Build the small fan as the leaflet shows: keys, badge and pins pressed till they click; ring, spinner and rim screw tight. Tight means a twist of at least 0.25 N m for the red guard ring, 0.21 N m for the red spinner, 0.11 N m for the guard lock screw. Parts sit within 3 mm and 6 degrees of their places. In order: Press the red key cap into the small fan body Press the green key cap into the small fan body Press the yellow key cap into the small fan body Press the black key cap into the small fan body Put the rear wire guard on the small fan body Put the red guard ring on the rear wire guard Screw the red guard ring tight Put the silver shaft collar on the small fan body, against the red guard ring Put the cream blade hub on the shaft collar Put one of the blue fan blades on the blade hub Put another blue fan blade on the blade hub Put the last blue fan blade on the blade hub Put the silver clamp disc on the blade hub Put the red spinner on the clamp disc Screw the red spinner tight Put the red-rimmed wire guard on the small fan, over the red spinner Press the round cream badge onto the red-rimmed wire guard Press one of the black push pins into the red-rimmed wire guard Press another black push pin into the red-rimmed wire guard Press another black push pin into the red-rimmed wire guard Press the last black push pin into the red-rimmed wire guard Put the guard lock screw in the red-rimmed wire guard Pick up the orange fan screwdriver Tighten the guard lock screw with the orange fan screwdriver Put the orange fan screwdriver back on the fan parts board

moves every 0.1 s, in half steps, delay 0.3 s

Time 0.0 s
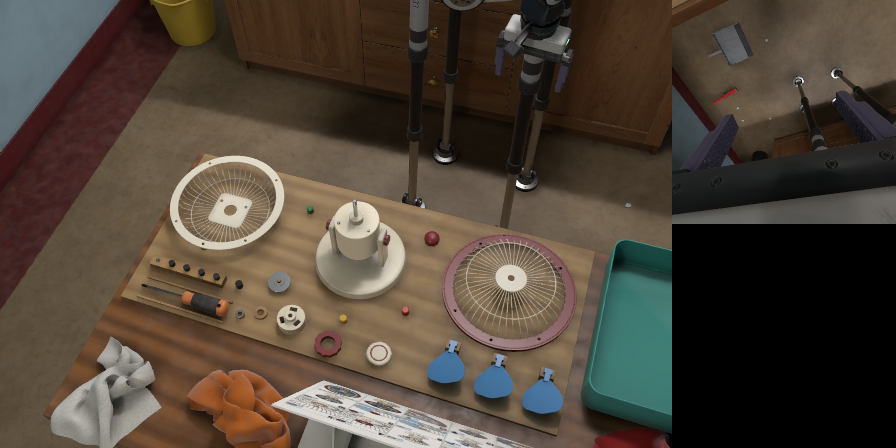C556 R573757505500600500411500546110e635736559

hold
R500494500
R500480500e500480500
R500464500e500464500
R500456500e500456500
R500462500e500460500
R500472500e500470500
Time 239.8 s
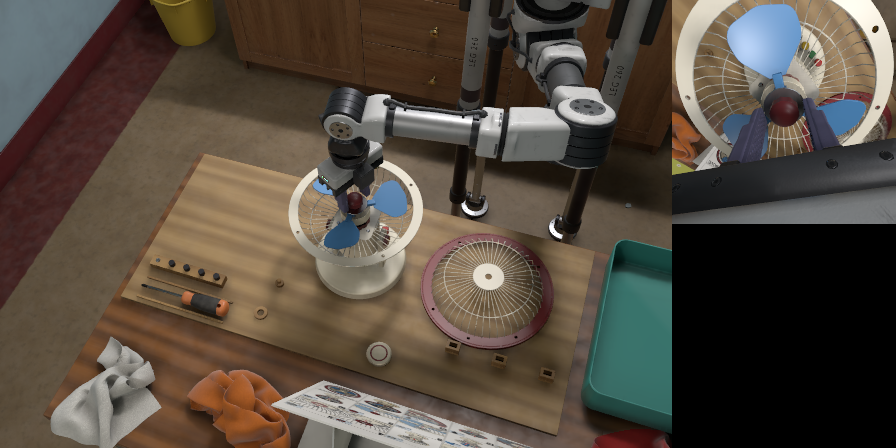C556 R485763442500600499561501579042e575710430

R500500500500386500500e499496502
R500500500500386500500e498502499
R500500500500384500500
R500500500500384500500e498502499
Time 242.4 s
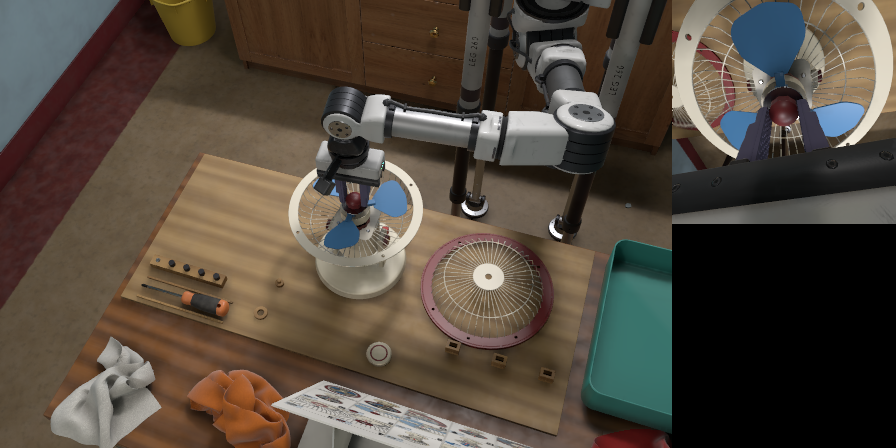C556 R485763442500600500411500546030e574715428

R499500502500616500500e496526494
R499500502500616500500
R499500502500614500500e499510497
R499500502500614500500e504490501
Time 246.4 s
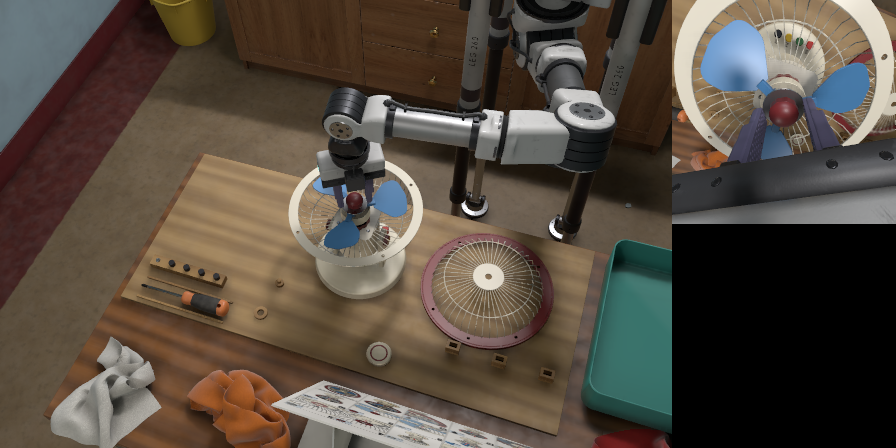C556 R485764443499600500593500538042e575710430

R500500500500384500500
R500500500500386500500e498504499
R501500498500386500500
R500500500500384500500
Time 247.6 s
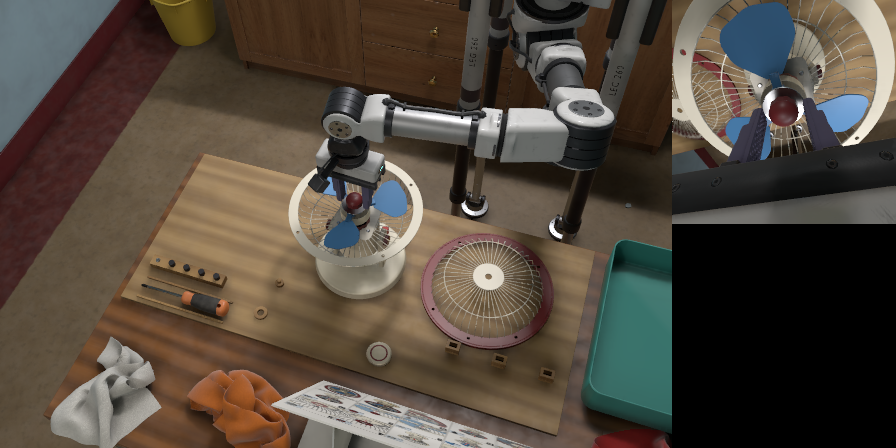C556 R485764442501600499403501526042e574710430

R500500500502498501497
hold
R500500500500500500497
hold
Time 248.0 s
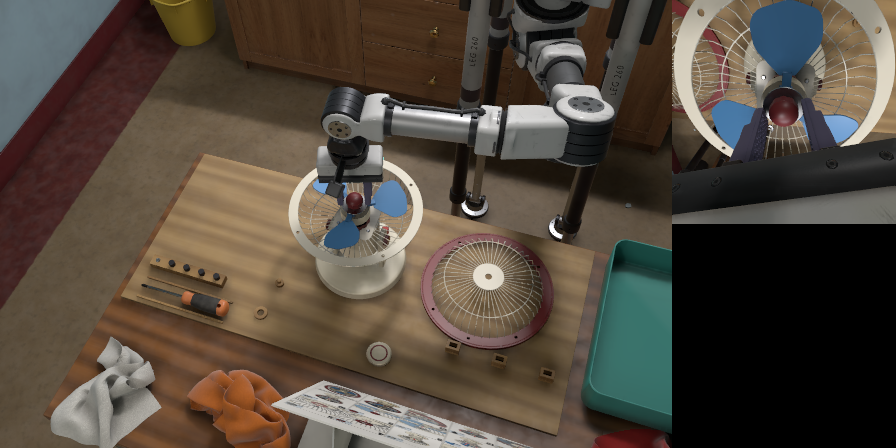C556 R485764442501600500400501505036e575709430

R500500500500500500497
hold
R500500500500500500497
hold
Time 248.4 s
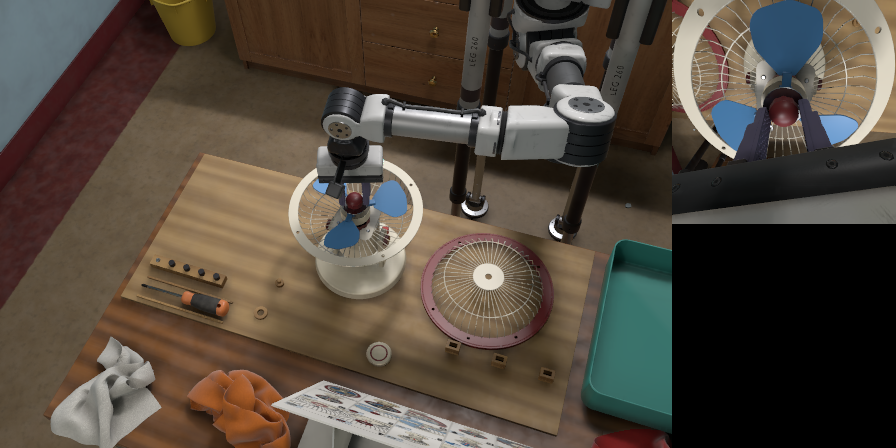C556 R485764442501600500400501505030e575709430

hold
R500500500500502500497
R500500500500520500500e500500500
R500500500500546500500
R500500500500576500500
R500500500500598500500e499526491
R500500500500608500500
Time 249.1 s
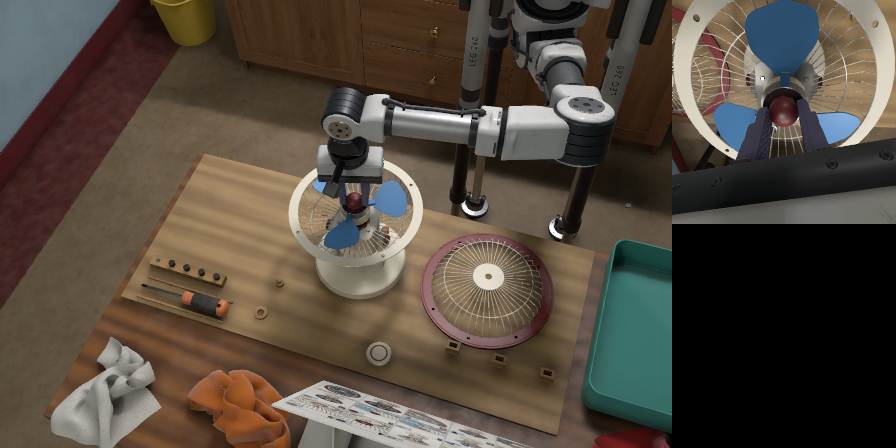C556 R485764442501600500402501521030e575710430

R500500500500612500500e496528492
R500500500500612500500
R500500500500612500500e498526493
R498500499500612500500
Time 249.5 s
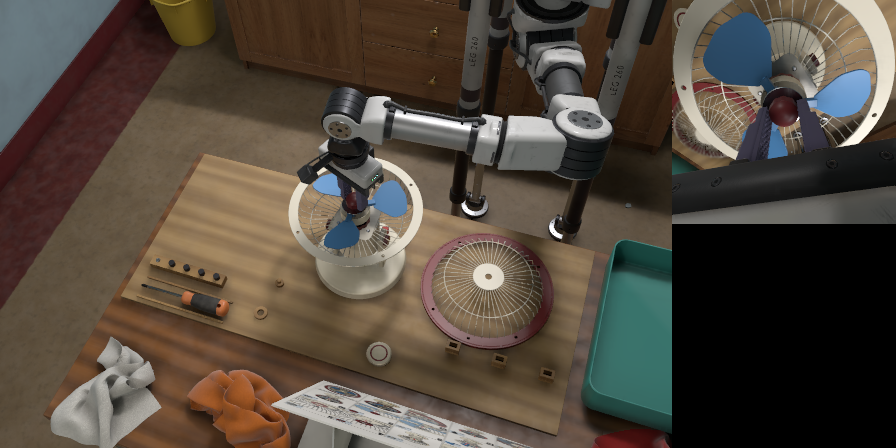C556 R485764442500600499444501583030e574716428

R498500499500612500500e496526494
R500500500500612500500
R499500502500612500500e502498501
R499500502500612500500e503484503
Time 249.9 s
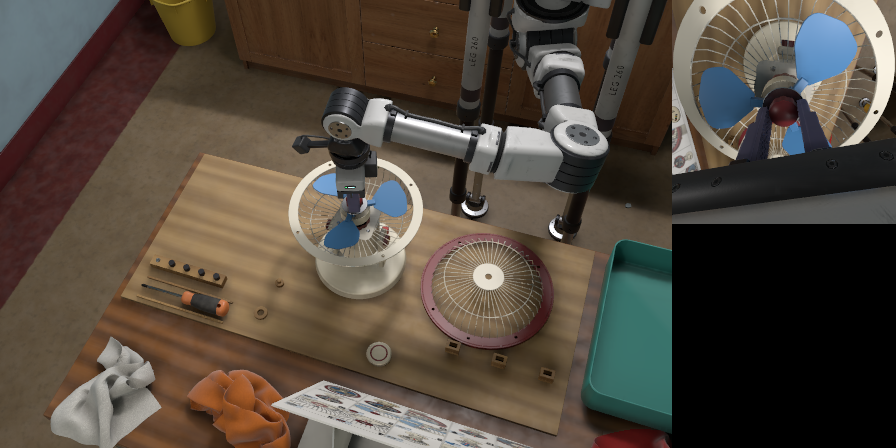C556 R485764442500600499523501597030e573722427

R499500502500610500500
R499500502502596501500e497516497
R499500502502576501500e500500500
R499500502500544500500
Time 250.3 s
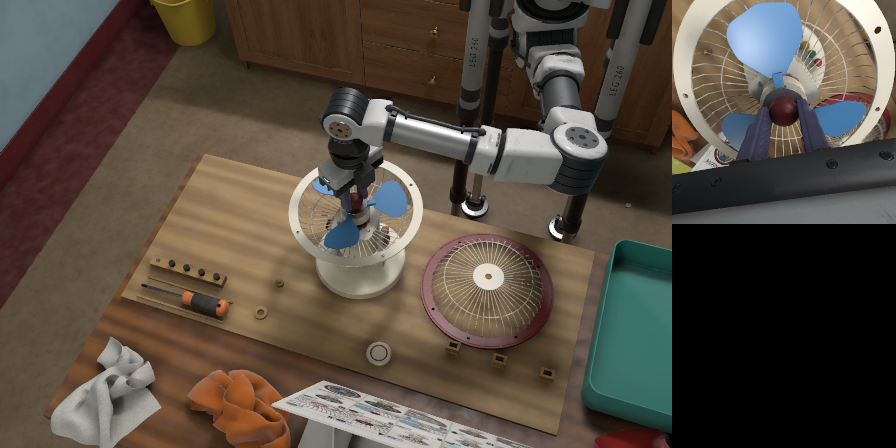C556 R485764442500600499587501550030e573723426

R499500502500516500500
hold
hold
R499500502500508500490
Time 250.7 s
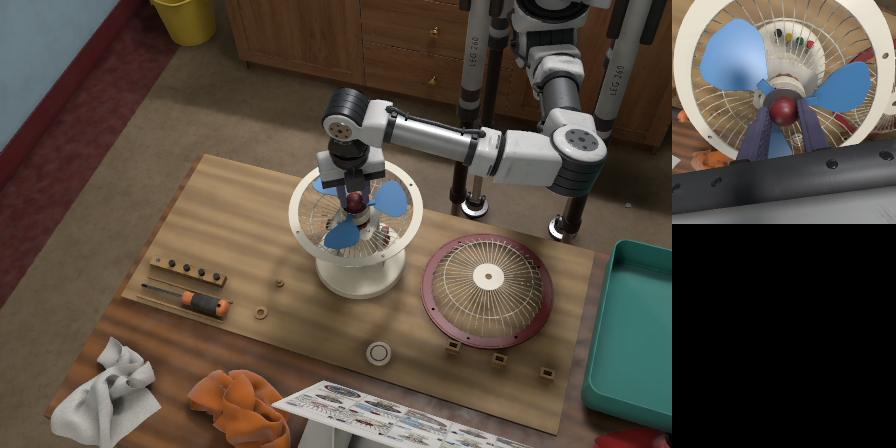C556 R485764442499600500599501516030e573723426

R499500502500516500490
R499500502500518500490e500500500
R499500502500518500500
R499500502500520500500
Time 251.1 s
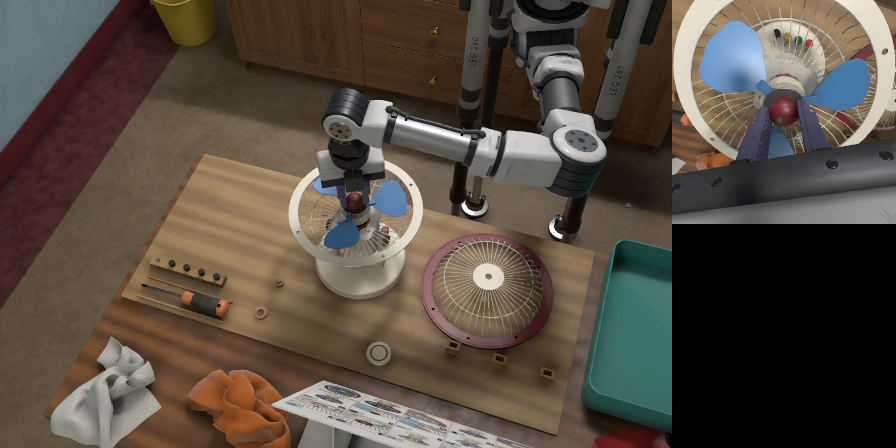C556 R485764442499600500600501510030e573723426

R499500502500520500500
R499500502500518500500
R499500502500518500500
R499500502500520500500e500498500
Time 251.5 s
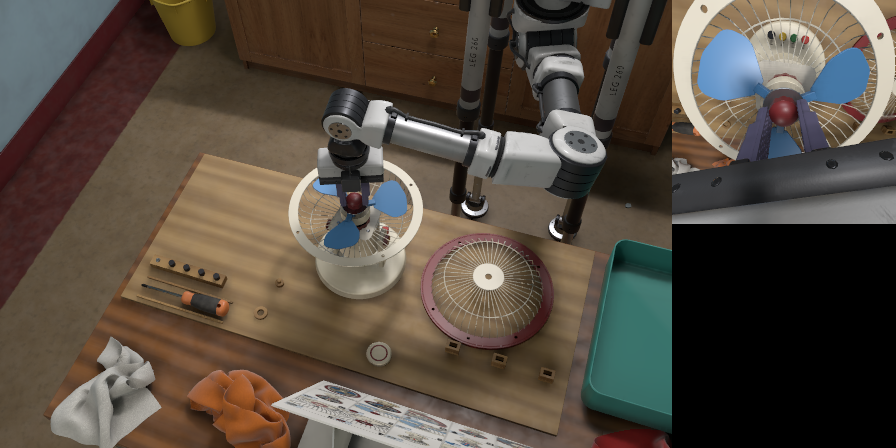C556 R485764442500600500600500496029e572724426

R499500502500520500500e503482503
R499500502500520500500e507474505
R499500502500518500500
R499500502500518500500e502496501
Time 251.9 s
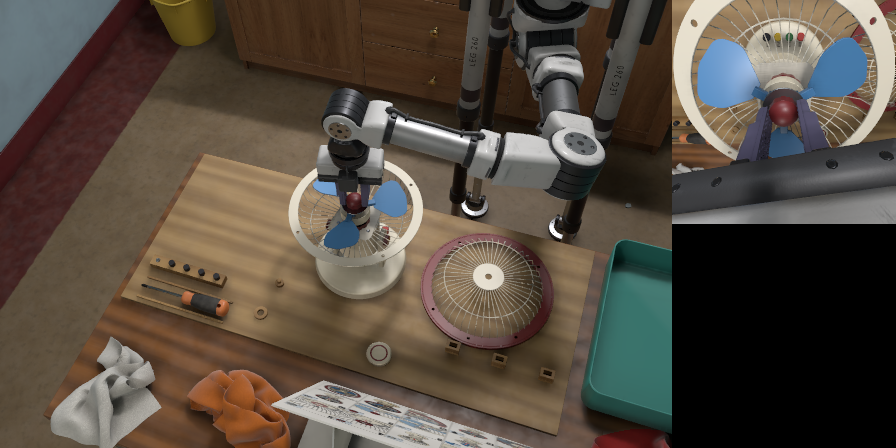C556 R485764442499600500598500482029e573723426

R501500503500520500500
R501500503500520500500
R499500502500518500500
R499500502500514500500
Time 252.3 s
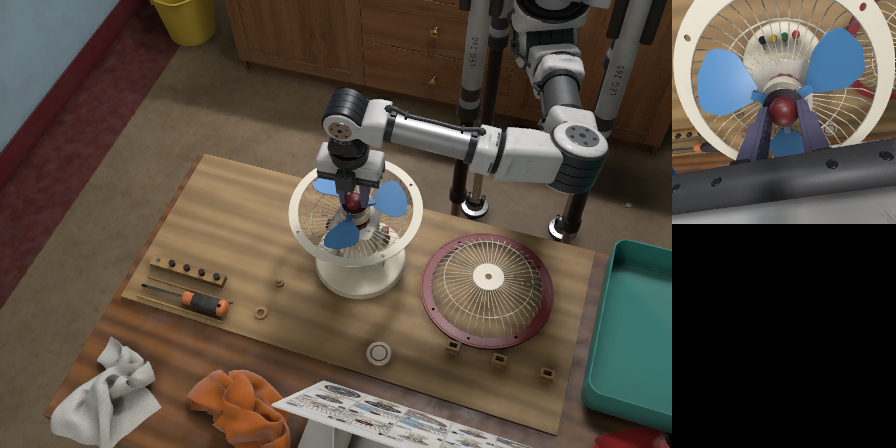C556 R485764442500600500595500468029e573721427

R499500502502510501500
R499500502502508501500
R499500502500508500500
R499500502500508500500e502496501
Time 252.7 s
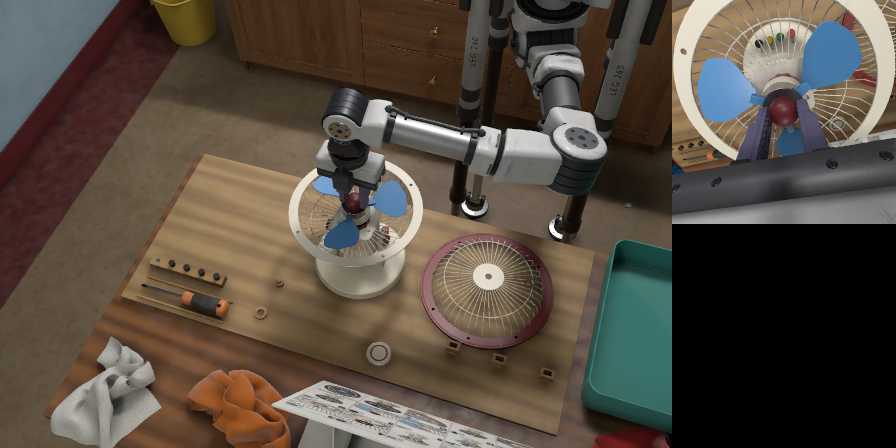C556 R485764442500600500591500459029e573722427

R499500502500508500500
R499500502500508500500
R499500502502508501500
R501500503502508501500
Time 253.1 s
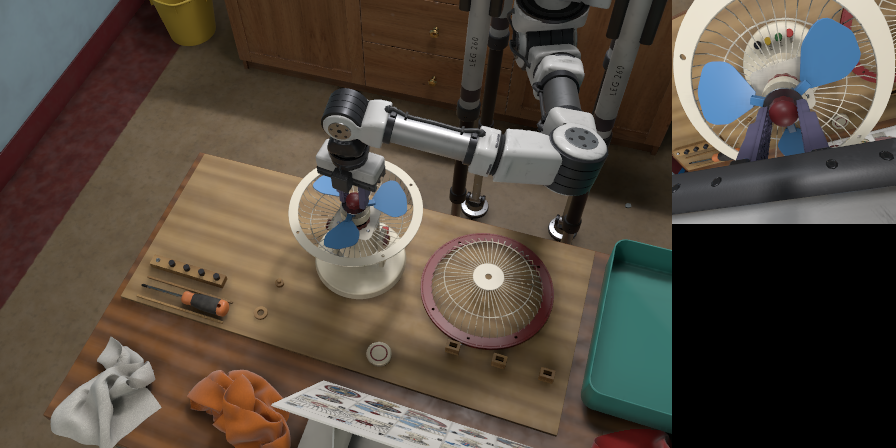C556 R485764442500600500589500454029e573722427

R499500502500508500500
R500500500500498500500
hold
hold
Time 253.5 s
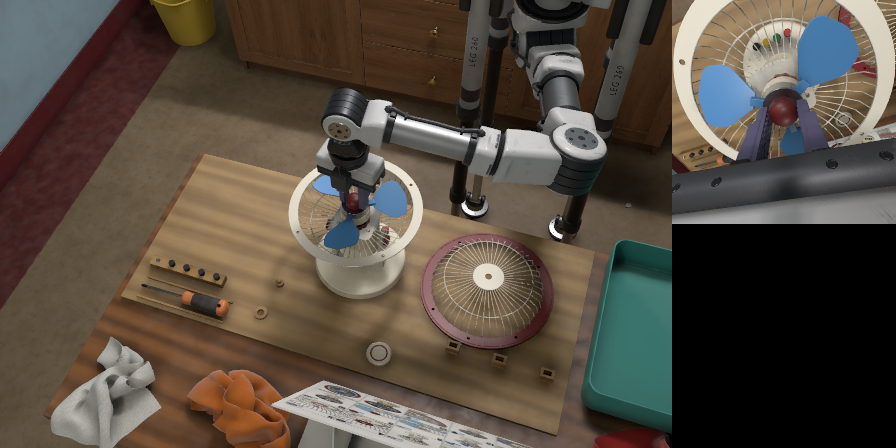C556 R485764442500600500587500450029e573722427

hold
hold
R500500500500502500500
R500500500500506500500
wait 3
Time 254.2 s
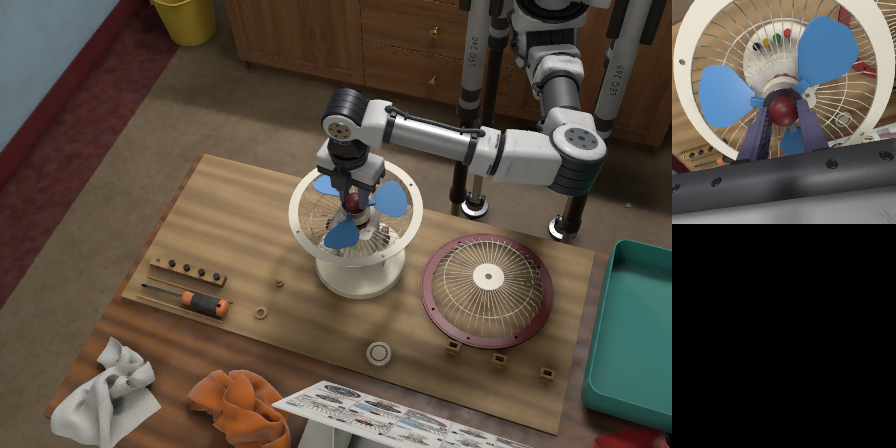C556 R485764442500600500587500451029e573722427

hold
hold
R500500500500506500500
R500500500500508500500
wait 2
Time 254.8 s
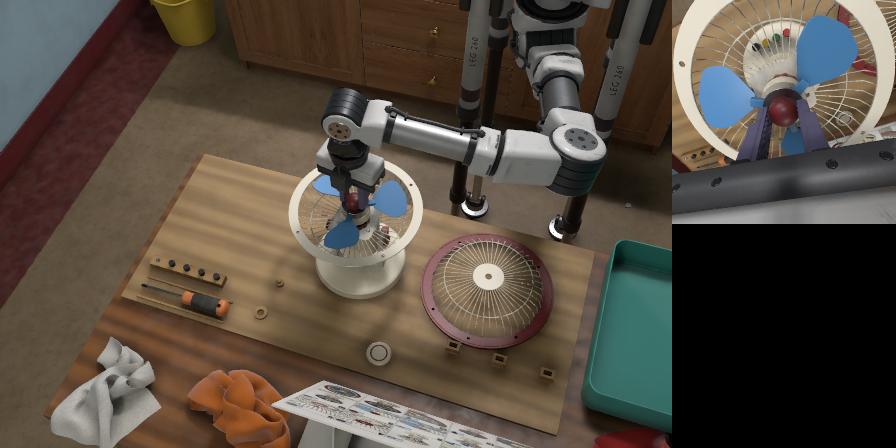C556 R485764442500600500586500449029e573722427

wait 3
R500500500500502500514
R500500500500502500513
hold
hold
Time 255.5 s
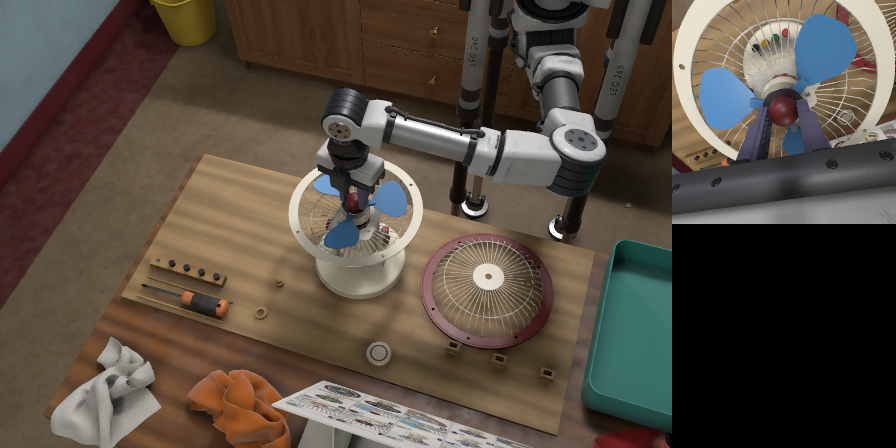C556 R485764442500600500585500448029e573723426

R500492500
R500480500
R509468493500488500500
R524460481500468500500e526472505
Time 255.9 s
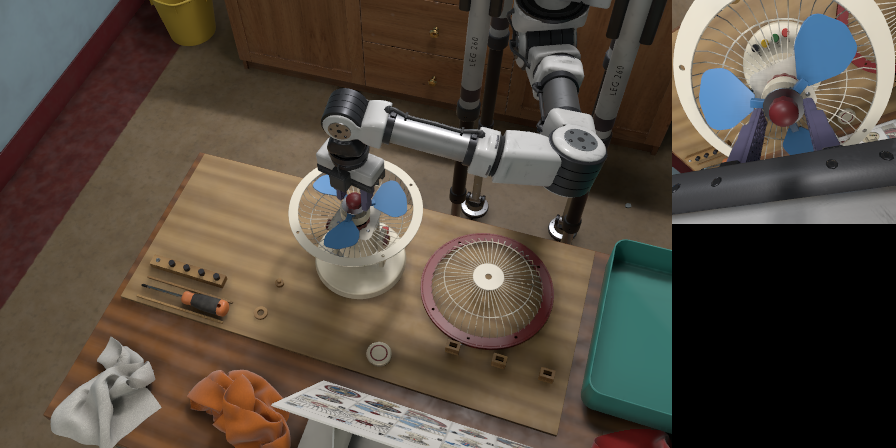C556 R485764442500600500585500447042e573722427

R540460468500448500518e540468506
R551468459500432500500e555472507
R557482455500424500500e563478508
R559494456500422500500e563484508
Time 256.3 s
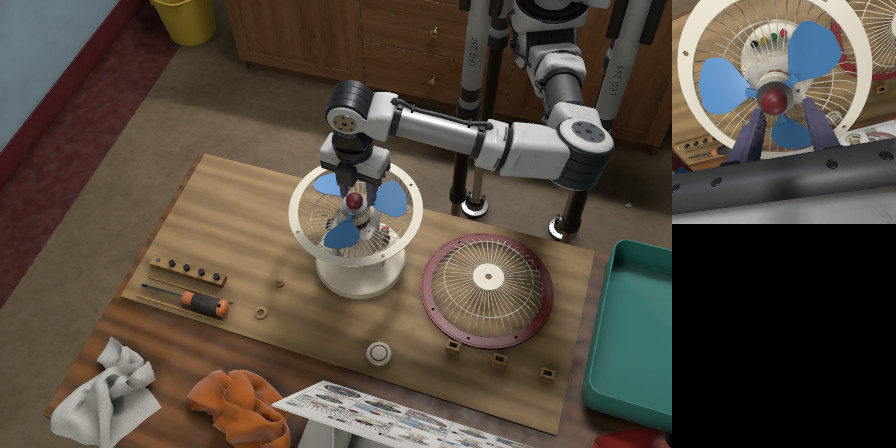C556 R490756439500600500594500466042e577717427

R556506457500422500500e560488509
R554520458501422498500e558492511
R553534460501422498500e554502509
R551540459500422500500e552502510
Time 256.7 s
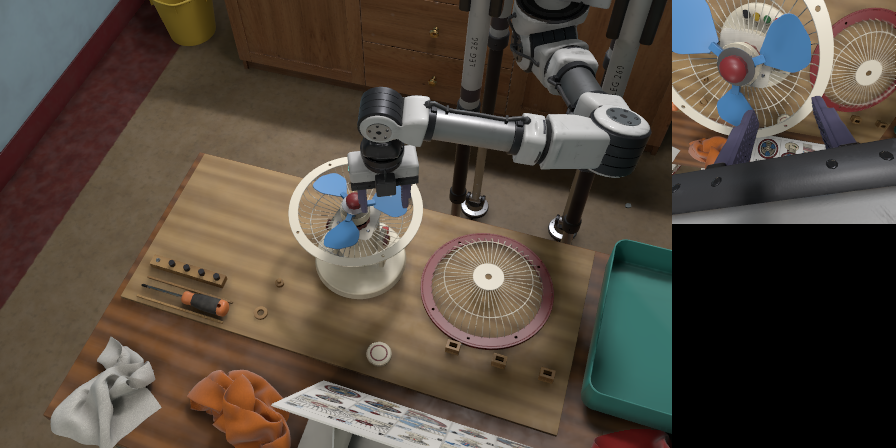C556 R502754429499600500597501522060e591714429

R549544460500420500500e552506510
R550544463500420500500e546502513
R550544463500422500500
R551542461500422500500
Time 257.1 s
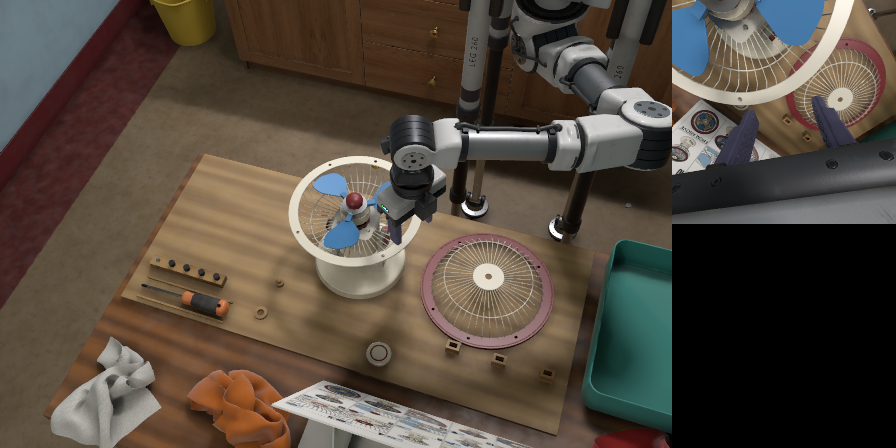C556 R513762420500600500569500573060e602714431

R551544459500422500500e540506513
R551544459500422500500e538504514
R551542459500422500500e533502514
R551544461500422500500e531506514
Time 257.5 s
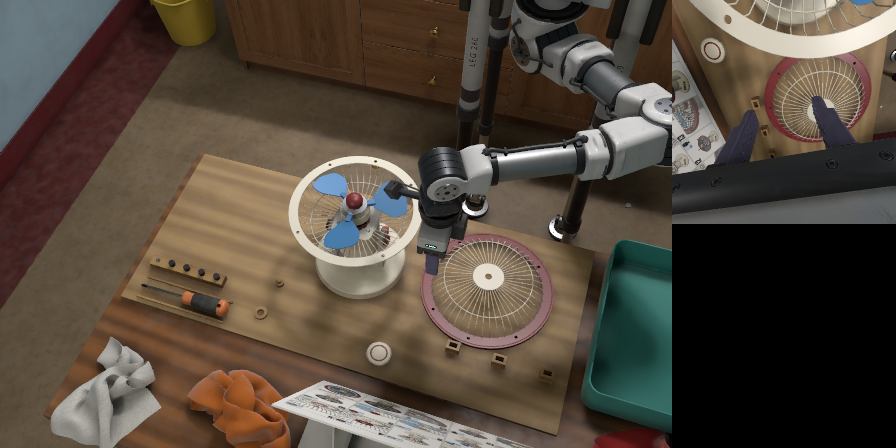C556 R524772412500600500517500598060e611716434

R551544461500422500500e529506513
R551544461500422500500
R551544461501422498500
R551544461501422498500e521510508
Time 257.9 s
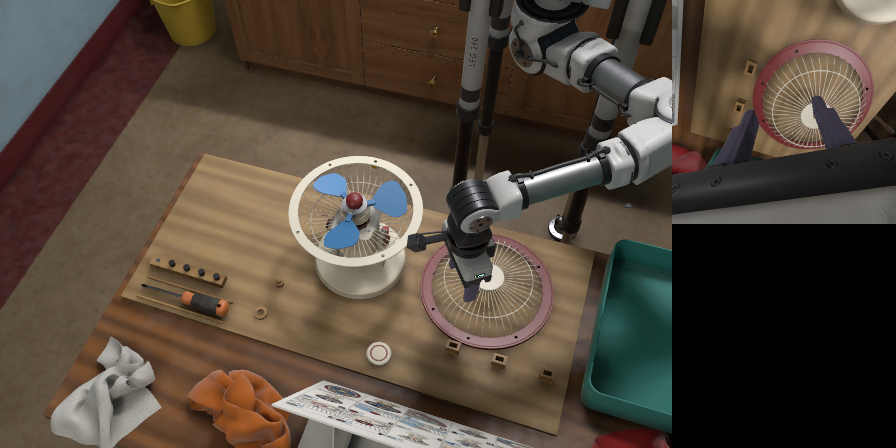C556 R534781404500600500460500592060e619717437

R545546463500426500500e517510506
R539546470498436499500e515512506
R529544479498456499500e510518502
R514536490500478500500e506514500
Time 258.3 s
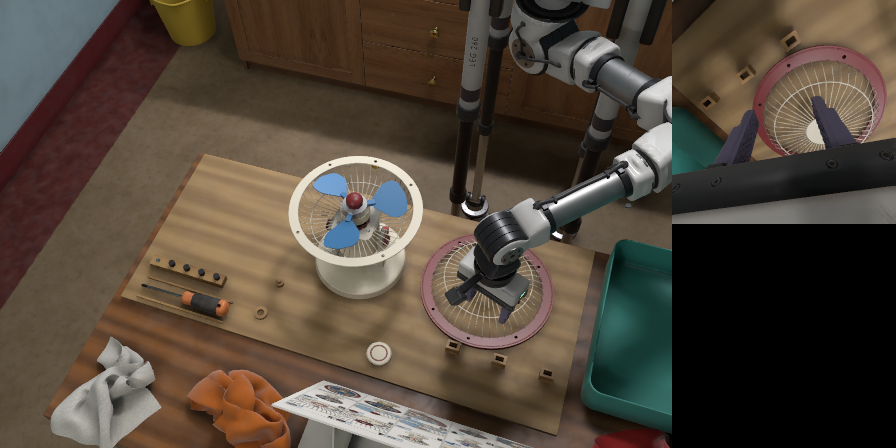C556 R545791395500600501417500556060e623719438

R503526497
R500512500
hold
hold
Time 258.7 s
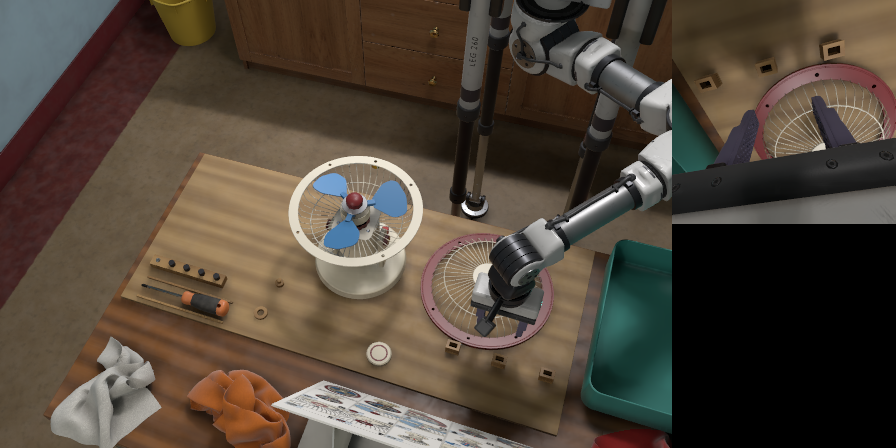C556 R549798392500600501407500537060e624723438

R491496501
R482492502
R466486505
R456484505498498499500
R453492506
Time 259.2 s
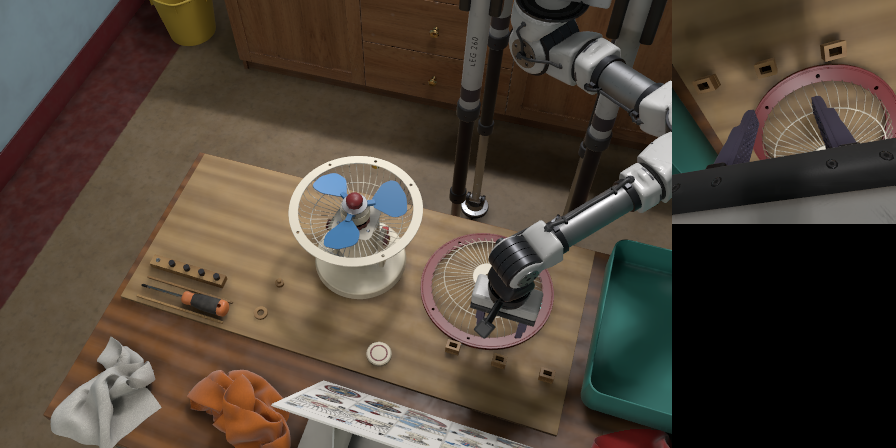C556 R547798393500600501407500537060e623723438

R462504505e474496488
R478514502
R492516499
R500512500
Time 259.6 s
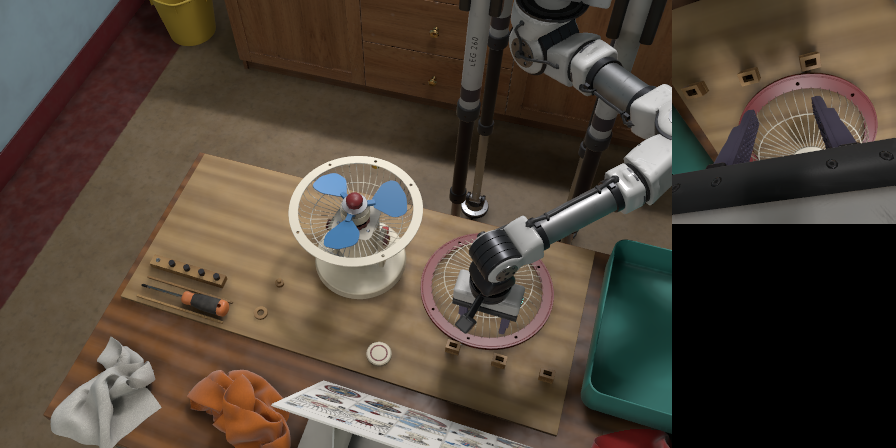C556 R539796394500600500407501537060e617722435

hold
hold
hold
R500512500
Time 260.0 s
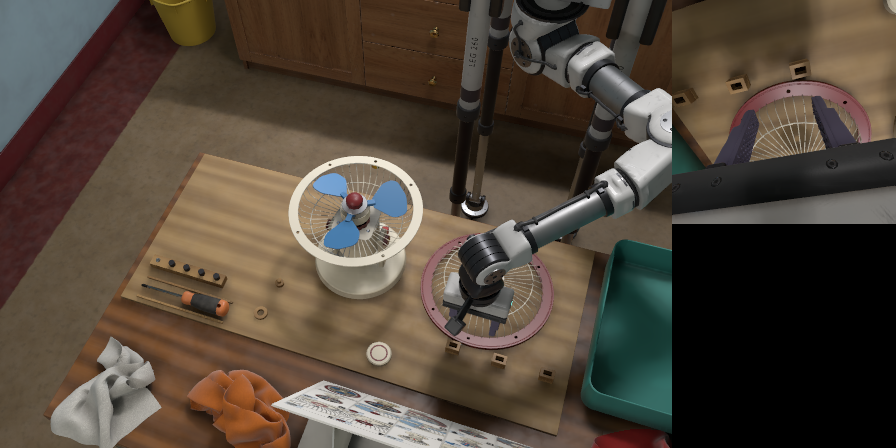C556 R537799394500600500407501537060e616723434

R498526499
R498538499
R500546500
R501548503
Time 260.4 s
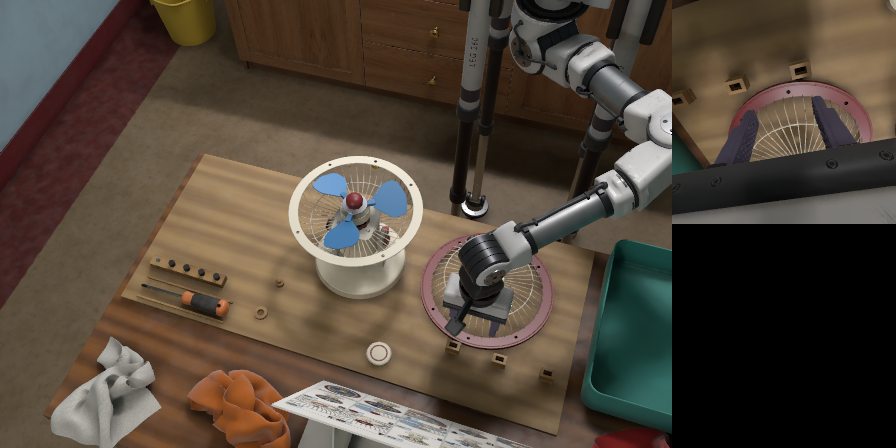C556 R537802394500600500407500537060e616725434

R500540504e499514497
R503526516
R509512527
R514506533
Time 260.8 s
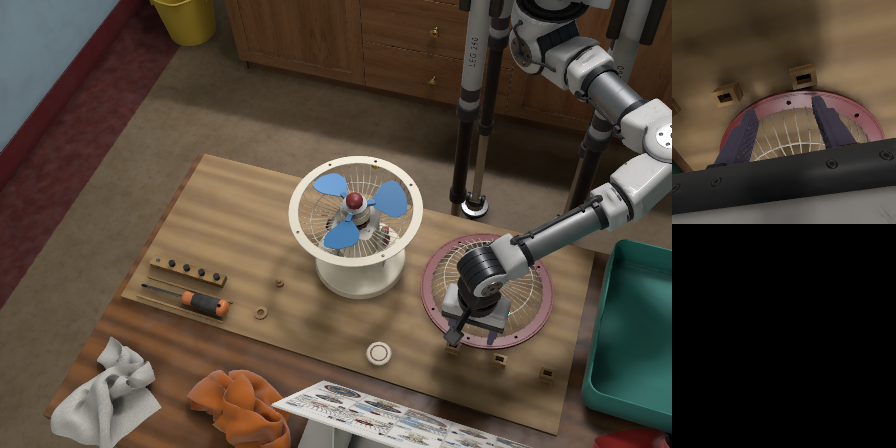C556 R537811394500600500407500537060e616729433

R515504535
R514502537
R514500537e521490512
R514498537e519488511
